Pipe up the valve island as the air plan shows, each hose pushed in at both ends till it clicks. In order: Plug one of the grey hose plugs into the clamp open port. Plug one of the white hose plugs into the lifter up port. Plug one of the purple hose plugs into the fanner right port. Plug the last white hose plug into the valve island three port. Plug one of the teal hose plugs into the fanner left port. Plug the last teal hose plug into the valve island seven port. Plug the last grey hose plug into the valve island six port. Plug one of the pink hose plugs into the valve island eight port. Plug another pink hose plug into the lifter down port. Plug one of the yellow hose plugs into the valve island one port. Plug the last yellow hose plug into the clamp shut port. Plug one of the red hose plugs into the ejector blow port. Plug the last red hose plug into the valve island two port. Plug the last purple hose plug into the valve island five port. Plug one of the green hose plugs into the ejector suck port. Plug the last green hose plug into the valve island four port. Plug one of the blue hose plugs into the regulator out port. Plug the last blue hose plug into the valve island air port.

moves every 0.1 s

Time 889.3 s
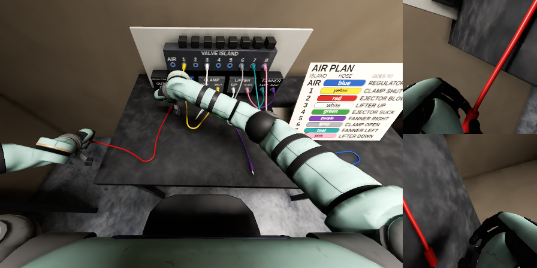C559 R461612363504589546402494521014t514521590i514558592m505536562e545576302 L383625316451587512486506401003t515473590i515452591m506462553e369535246 E500552

R501499499500501500500
hold
hold
hold
hold
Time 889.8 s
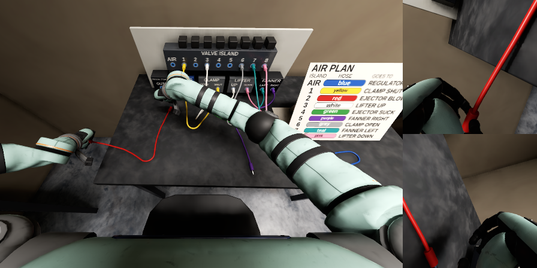C559 R461612363504589546403494522014t514521590i514558592m505536562e544576302 L383625316451587512486506401003t515473590i515452591m506462553e369535246 E500552

R502502500
R502508502499501501500
R501513503
R501517503499502500500
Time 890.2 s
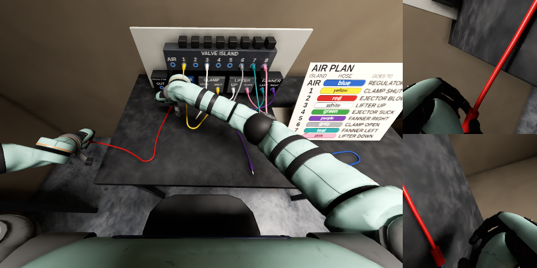C559 R461617364504589545403493523014t514521590i514558592m505536562e543577301 L383625316451587512486506401003t515473590i515452591m506462553e369535246 E500552

R501519503499502500500
R501518502499502501500
R501516500
R502514499
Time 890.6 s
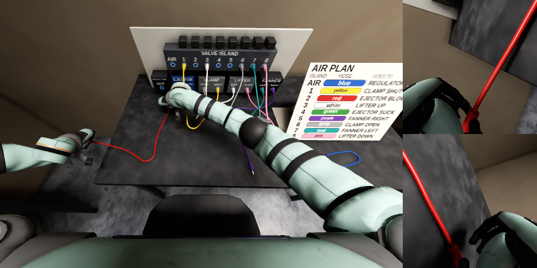C559 R461625366505590543404493526014t514521590i514558592m505536562e540579299 L383625316451587512486506401003t515473590i515452591m506462553e369535246 E500552

R501510498
R501507498
R501503498
hold
